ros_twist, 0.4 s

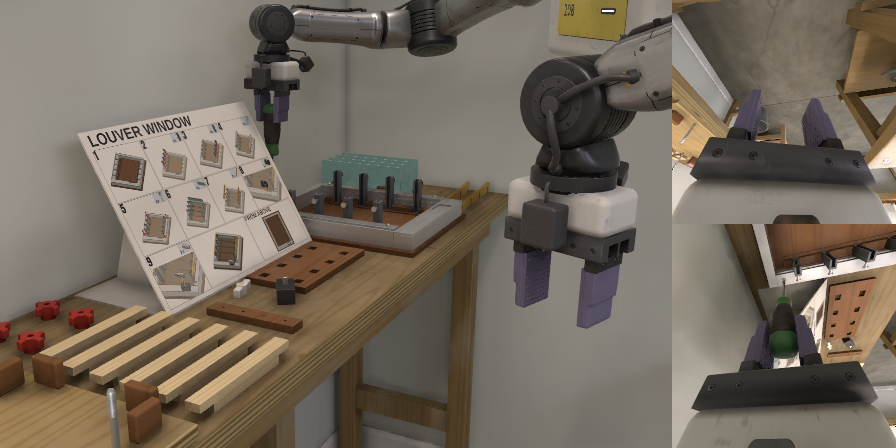R 499 -497 236, 2 1 -100, -83 55 -1, 29. L 266 401 200, 0 1 -100, -57 82 0, 52. Base. Camera 527 1003 453, -10 -95 -28, -99 10 0

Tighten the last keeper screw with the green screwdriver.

right_twist: {linear: {x: 0.000, y: -0.002, z: -0.017}, angular: {x: 0.01, y: 0.00, z: -0.33}}
right_gripper: {position: 0.019}
left_twist: {linear: {x: 0.000, y: 0.000, z: 0.000}, angular: {x: 0.00, y: 0.00, z: 0.00}}
left_gripper: {position: 0.052}
cmd_vel: {linear: {x: 0.000, y: 0.000}, angular: {z: 0.000}}
